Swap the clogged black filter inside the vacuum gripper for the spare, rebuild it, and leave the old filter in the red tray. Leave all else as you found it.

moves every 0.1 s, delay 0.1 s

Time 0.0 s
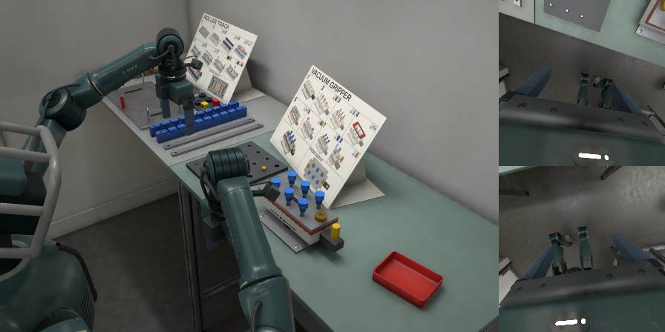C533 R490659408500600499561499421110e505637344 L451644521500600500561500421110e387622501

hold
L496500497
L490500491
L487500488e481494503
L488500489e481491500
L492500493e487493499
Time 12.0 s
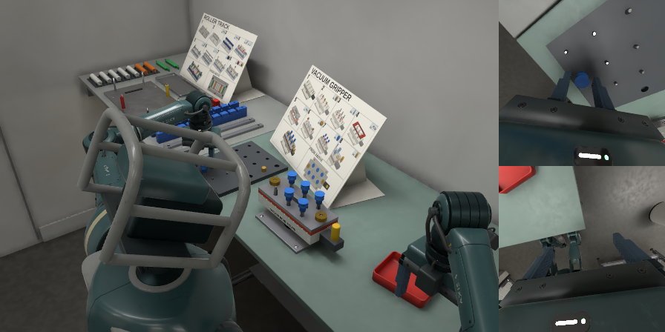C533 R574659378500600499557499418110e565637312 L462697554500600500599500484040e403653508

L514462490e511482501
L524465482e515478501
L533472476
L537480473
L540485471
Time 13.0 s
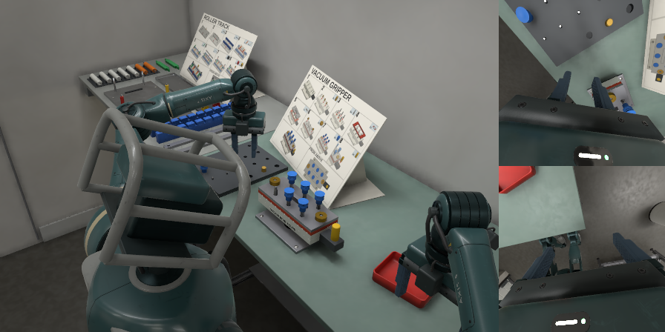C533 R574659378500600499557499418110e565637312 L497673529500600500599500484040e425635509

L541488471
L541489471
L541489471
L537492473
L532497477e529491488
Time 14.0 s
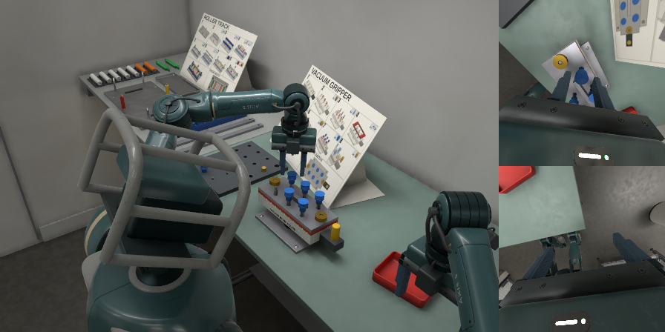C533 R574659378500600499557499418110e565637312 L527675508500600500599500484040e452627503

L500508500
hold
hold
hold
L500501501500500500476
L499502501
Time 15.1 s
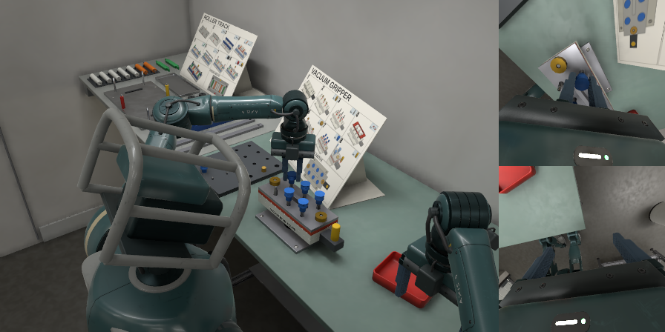C533 R574659378500600499557499418110e565637312 L526678508500600500599500484023e451629504

L498473501500500500490
L489480511
L478491522e482498504
L468501532e473504508
L463507537e469510510
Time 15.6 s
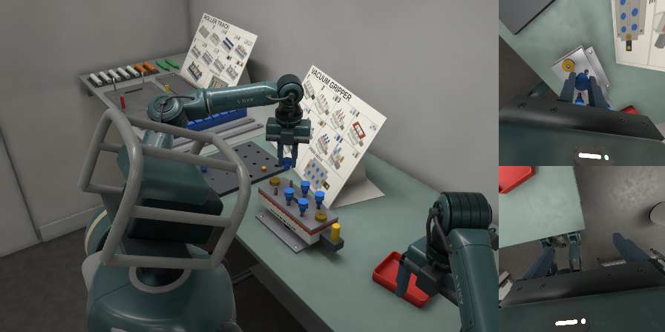C533 R574659378500600499557500418110e565637312 L522669513500600500599500484023e448627504

L461511540e468513510
L461511540
L461510539
L461510539
L461511539
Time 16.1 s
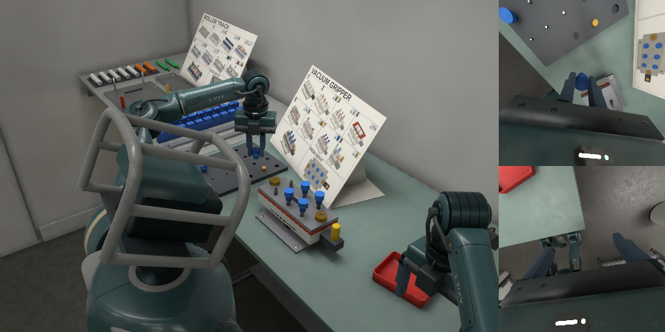C533 R574659378500600499557500418110e565637312 L501674534501600500599499484023e431634509

L461512539
L462515538e483510501
L464519536
L471523530
L479528522
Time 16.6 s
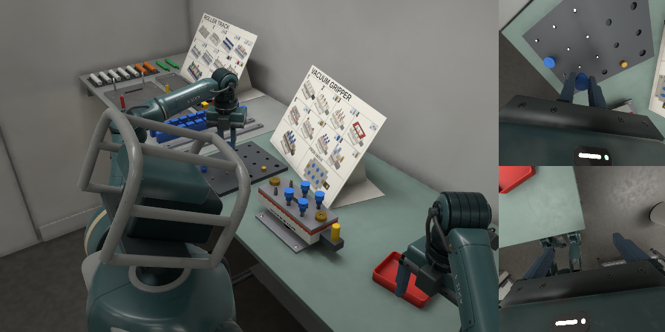C533 R574659378500600499557500418110e565637312 L480682554500600499599500484023e420641510

L488527513
L494523506
L498516502
L500510500
hold
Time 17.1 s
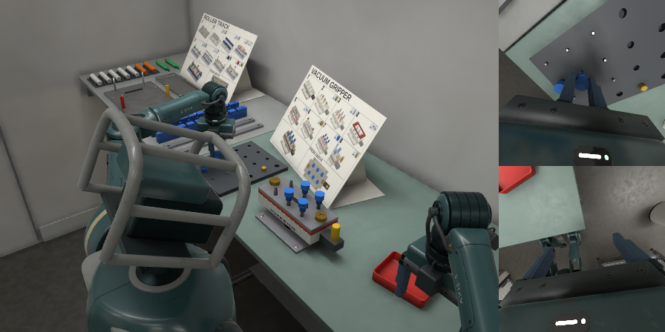C533 R574659378500600499557499418110e565637312 L473695561500600500599500484023e417646511

L500501500
L500500500
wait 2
L500503500
L500505500
L500506500
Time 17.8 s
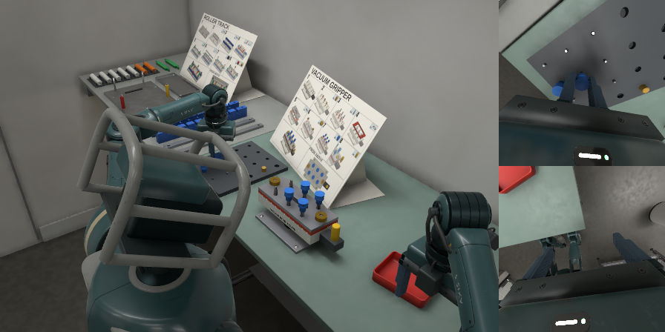C533 R574659378500600499557499418110e565637312 L473696561500600500599500484023e417647511

L500506499
L500505500
L500504500
L500503500
hold
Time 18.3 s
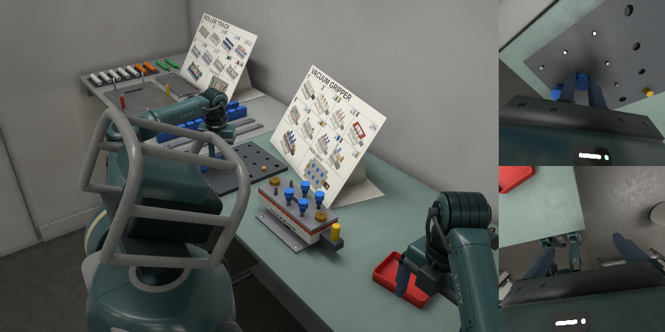C533 R574659378500600499557499418110e565637312 L473699561500600500599500484023e417648511

hold
hold
L500500500500500500517
hold
hold
hold
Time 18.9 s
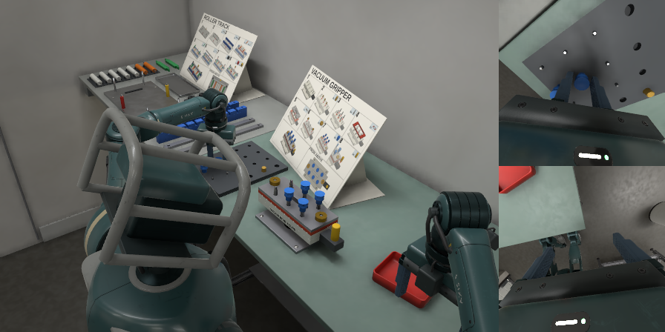C533 R574659378500600499557499418110e565637312 L473700561500600500599500484037e417648511

hold
hold
L500494500
L500483500
L503472495
L509464487e504485497
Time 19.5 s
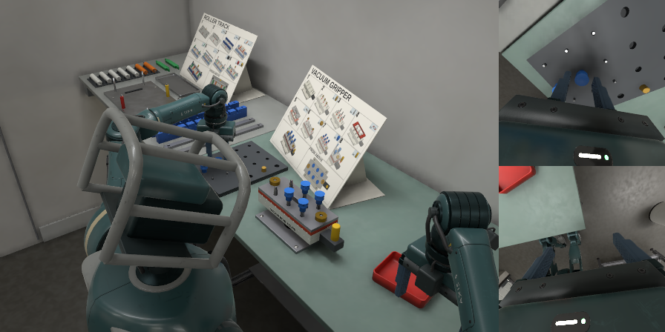C533 R574659378500600499557499418110e565637312 L473695561500600500599500484040e417647511

L516463476
L523470466
L527480460
L530486458
L530488457e511487498
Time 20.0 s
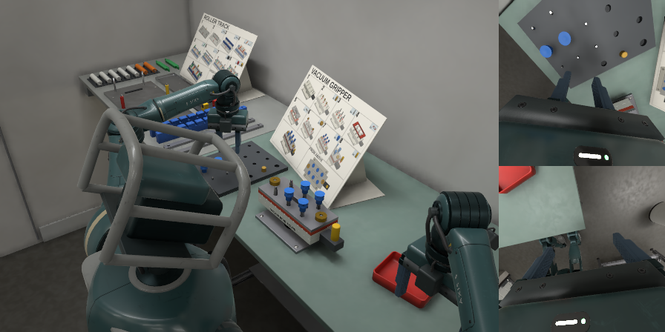C533 R574659378500600499557499418110e565637312 L484679544500600500599500484040e419640510

L530489456e514485497
L530490455e517486497
L530490456e519487497
L530490457e522485496
L531490456e525484494
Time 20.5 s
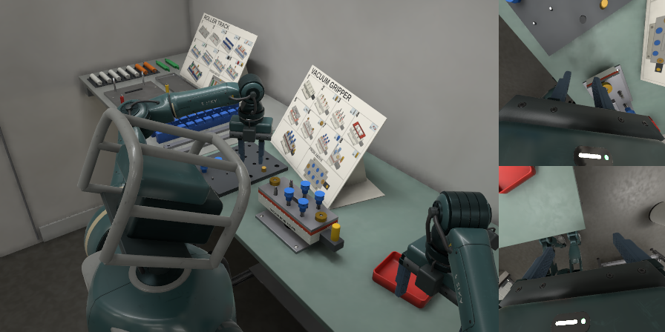C533 R574659378500600499557499418110e565637312 L501673520500600500599500484040e427633508

L530490456e527484492
L530489457e528485491
L530490457e529485489
L528492459e530486488
L523500467e524491491
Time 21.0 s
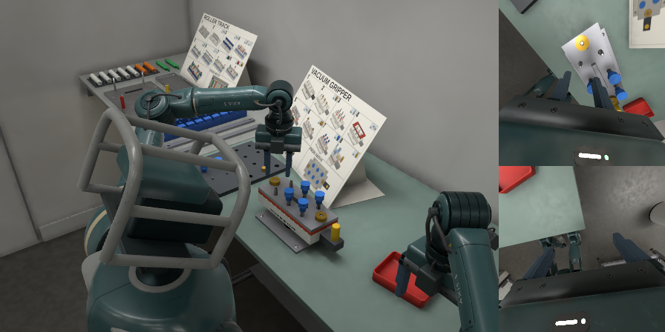C533 R574659378500600499557499418110e565637312 L518668496500600500599500484040e442624504

L514514480
L505523492
L501524498
L500519500
L500512501
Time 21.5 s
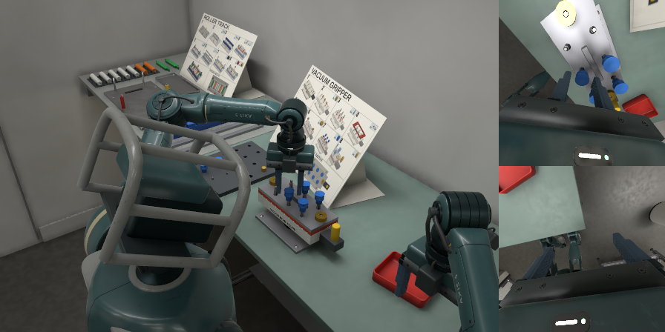C533 R574659378500600499557499418110e565637312 L523676488500600500599500484040e449624502

L500506500
L500502500
hold
hold
L500500500500500500476
hold
